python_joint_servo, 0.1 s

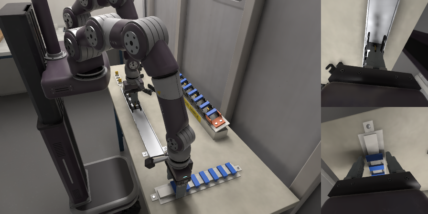R joints 63 65 6 88 0 21 -63, 255 -579 35, 0 0 -100, 1 100 0, 64. L joints -53 52 17 112 50 0 93, 252 -68 42, 0 0 -100, -100 1 0, 3. Torso joints 850. Base. Camera 50 -938 658, 30 75 -59, 93 -36 2
right.servo_j([1.107, 1.130, 0.103, 1.544, 0.002, 0.361, -1.103])
right.gripper.move(0.064)
left.servo_j([-0.928, 0.904, 0.290, 1.950, 0.871, -0.003, 1.618])
left.gripper.move(0.003)
torso.move(0.850)
base.move(0.000, 0.000, 0.000)

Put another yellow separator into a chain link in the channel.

right.servo_j([1.107, 1.139, 0.105, 1.538, 0.002, 0.355, -1.102])
left.servo_j([-0.928, 0.892, 0.335, 1.918, 0.870, -0.003, 1.619])
left.gripper.move(0.000)
